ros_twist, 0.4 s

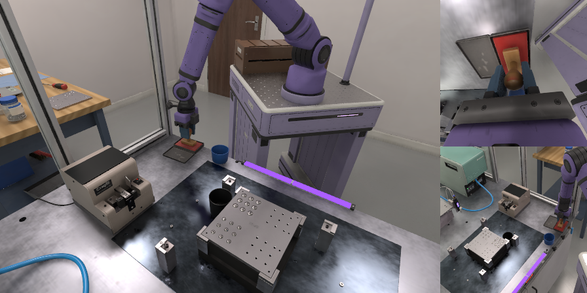R 338 -606 64, 0 0 -100, -79 61 0, 30. Camera 1199 -633 573, -81 15 -56, 18 98 1

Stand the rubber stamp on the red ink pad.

twist: {linear: {x: -0.001, y: 0.000, z: -0.001}, angular: {x: 0.00, y: 0.00, z: 0.00}}
gripper: {position: 0.070}
